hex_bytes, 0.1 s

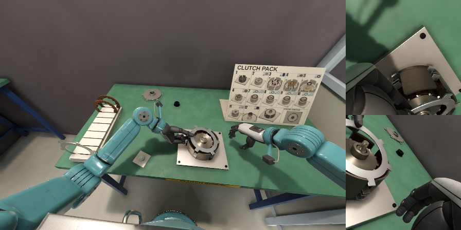R 283 478 283, -5 99 11, -43 -12 89, 40, tips 15 19 124, 23 74 125, 7 74 125. L 77 453 292, 100 4 -6, 5 -98 17, 0, tips 15 -42 124, 16 -53 125, 7 -45 63. Base. Camera 546, 0 74 68, 100 0 0

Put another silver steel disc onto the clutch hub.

80080080080080080094F8008008008008008008008008008197C18067D27F77FEFE7800800800800800800800800800800800800
